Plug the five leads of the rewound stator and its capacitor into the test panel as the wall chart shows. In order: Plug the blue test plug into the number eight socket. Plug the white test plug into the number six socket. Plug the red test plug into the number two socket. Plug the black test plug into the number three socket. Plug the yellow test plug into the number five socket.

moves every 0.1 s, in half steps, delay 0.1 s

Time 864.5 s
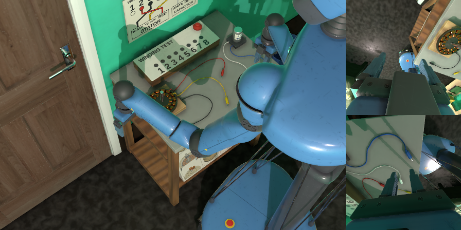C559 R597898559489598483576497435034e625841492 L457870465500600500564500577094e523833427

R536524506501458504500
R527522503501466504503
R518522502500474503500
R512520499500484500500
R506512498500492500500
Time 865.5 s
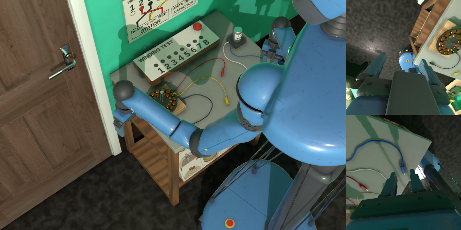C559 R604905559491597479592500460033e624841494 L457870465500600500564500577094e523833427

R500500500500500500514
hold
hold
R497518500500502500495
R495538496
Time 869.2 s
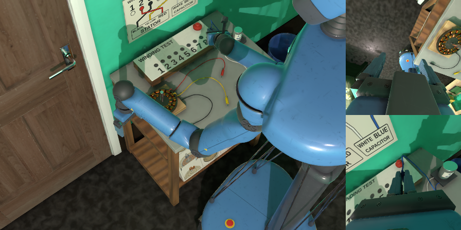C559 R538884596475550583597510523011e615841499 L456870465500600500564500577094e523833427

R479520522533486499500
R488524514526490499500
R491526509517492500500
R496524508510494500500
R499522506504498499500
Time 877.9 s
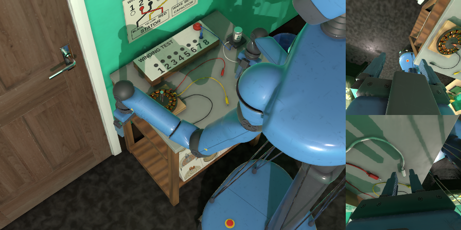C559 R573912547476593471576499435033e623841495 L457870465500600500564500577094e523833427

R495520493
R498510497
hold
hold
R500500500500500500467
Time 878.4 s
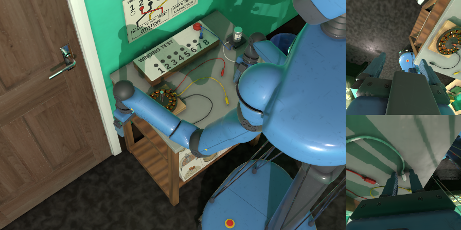C559 R572916546476593471576500435033e623841495 L457870465500600500564500577094e523833427

hold
hold
hold
hold
hold
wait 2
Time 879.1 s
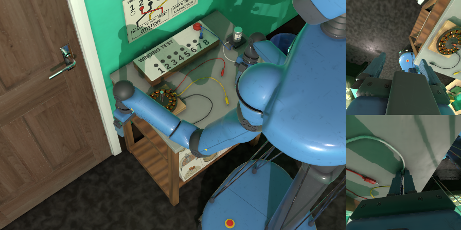C559 R571916546476593471576500435011e623841495 L457870465500600500564500577094e523833427

R497482502509494499500
R493462507519488499500
R483448517530482498500
R472440527541476496500
R459440536545474495500
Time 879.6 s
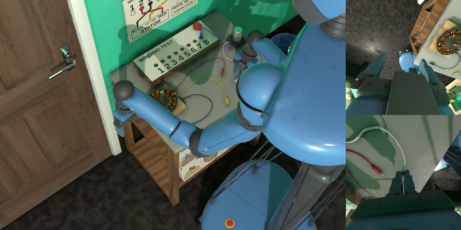C559 R568906549481598490584511447011e625841490 L457870465500600500564500577094e523833427

R449444545548472496500
R440448554549472497500
R434452559549472497500
R430458561548472496500
R427462563548472496500
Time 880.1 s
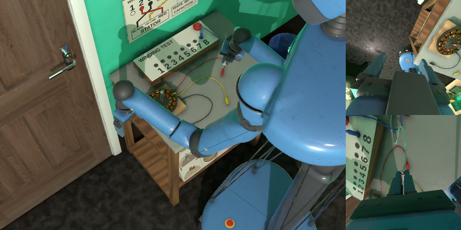C559 R551892564482594530595525480011e622841494 L457870465500600500564500577094e523833427

R424468563548472496500
R424474563549472497500
R426480561549472497500
R430488556549472497500
R436496552551472496500
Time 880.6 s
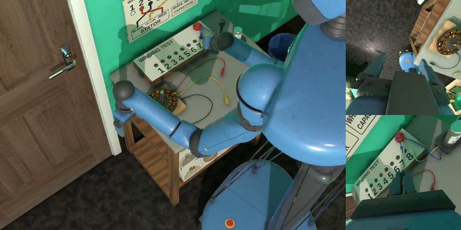C559 R530886581472573563596521517011e613840499 L457870465500600500564500577094e523833427

R443504547550472495500
R451512539548472496500
R458516531545474498500
R472524519535478498500
R481528511525484497500
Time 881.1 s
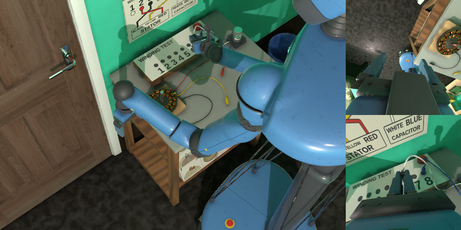C559 R517889590457543579589504546011e607839503 L457870465500600500564500577094e523833427

R492526506514490500500
R498520504506496501500
R501514502
R500506500502500499500
hold
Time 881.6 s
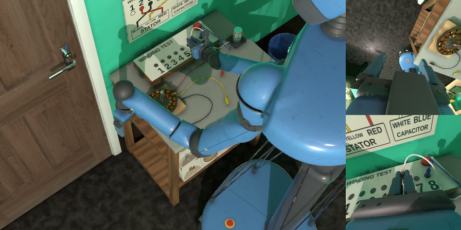C559 R516894591453537580586500550011e604838505 L457870465500600500564500577094e523833427

hold
hold
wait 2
R500506503
R499512506
R497512507
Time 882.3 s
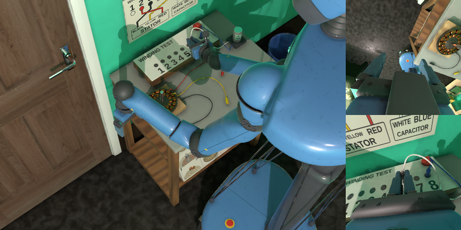C559 R516895592454537580587500550011e603838506 L457870465500600500564500577094e523833427

R496512505
R496512505
R497512507
R498512504
R500510500
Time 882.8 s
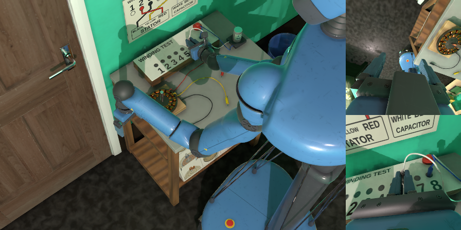C559 R515898593454537580586500550011e600836508 L457870465500600500564500577094e523833427

hold
hold
R500504500
hold
hold
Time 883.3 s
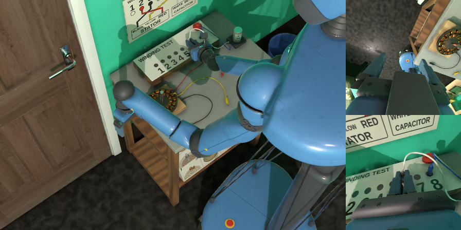C559 R515899593454537580587500550011e599836508 L457870465500600500564500577094e523833427

R500508500
R500516500
R500520500
R500522500
R500520500
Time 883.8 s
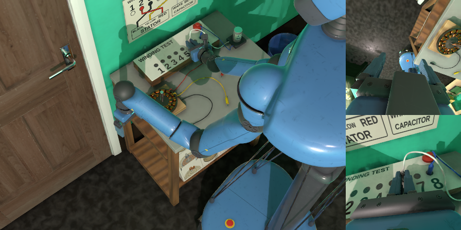C559 R515900593453536581587500550011e598835509 L457870465500600500564500577094e523833427

hold
R501508502
R500500503
R498498501
hold
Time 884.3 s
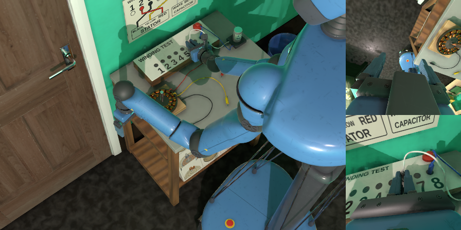C559 R515901593454537580587500550011e598836509 L457870465500600500564500577094e523834427

R500498500
hold
hold
R500498500500500500514
hold
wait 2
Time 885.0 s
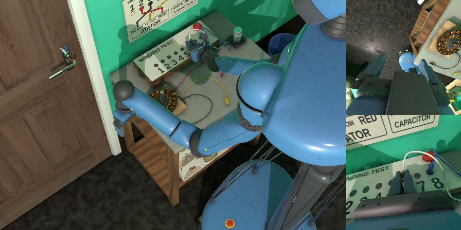C559 R515901593454537580587500550011e598836509 L457870465500600500564500577094e523833427

hold
hold
hold
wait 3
R508492487497500500500
R516486474494502499500
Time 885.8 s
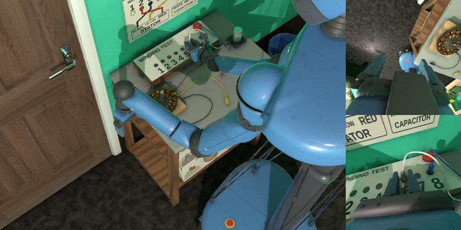C559 R515901593454537580587500550025e598836509 L457870465500600500564500577094e523833427

R519482472487506499500
R519482475480508499500
R518484477471510496500
R518488480464512494500
R520488479459514494500
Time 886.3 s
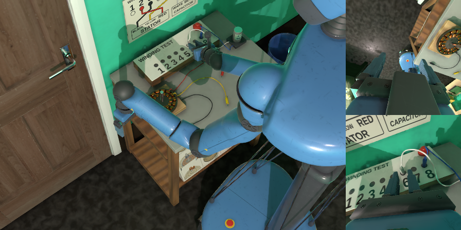C559 R520896586460553575590507543025e608839502 L457870465500600500564500577094e523833427

R527486476452518494500
R533486474448518492505
R539488475448518492500
R544494479447520493500
R547500480447520493500
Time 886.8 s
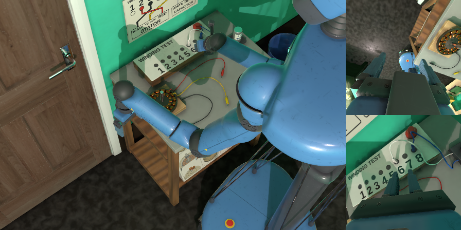C559 R529893579475584548596516523030e608839505 L457870465500600500564500577094e523833427

R550504480448518492500
R552508481447520491500
R557512480447520491503
R555516481447520491500
R553524482447520491500
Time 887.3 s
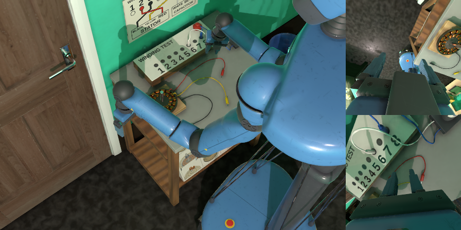C559 R543895573486599505599514498033e605837513 L457870465500600500564500577094e523833427

R551528482448520492500
R542528480454518493500
R532526483461514493500
R523526484469510495500
R513526484481508497500
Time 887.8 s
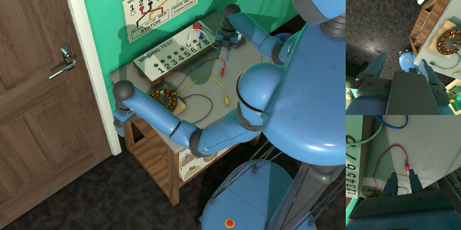C559 R554902569490593465598502479033e603832525 L457870466500600500564500577094e523833427

R506520488492504499500
R504510495497502500500
hold
hold
hold
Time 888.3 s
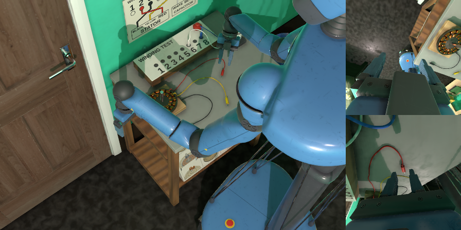C559 R555906567490590459597500476033e603832526 L457870465500600500564500577094e523833427

hold
R496518491
R495536482
R495540482500498500500
R495534486
R496526488
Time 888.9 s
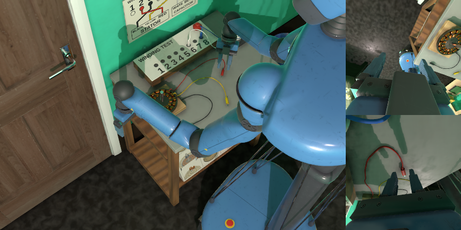C559 R554913563490590459597500477033e602831526 L457870465500600500564500577094e523833427

R499520491
R501510494
hold
hold
R500502497500500500467
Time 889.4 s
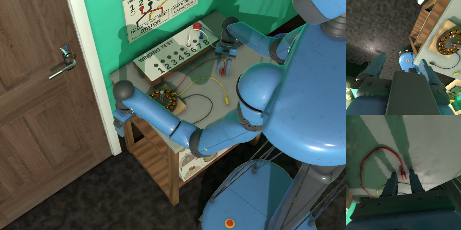C559 R554916562490591459597500477033e601832526 L457870465500600500564500577094e523833427

hold
hold
hold
hold
hold
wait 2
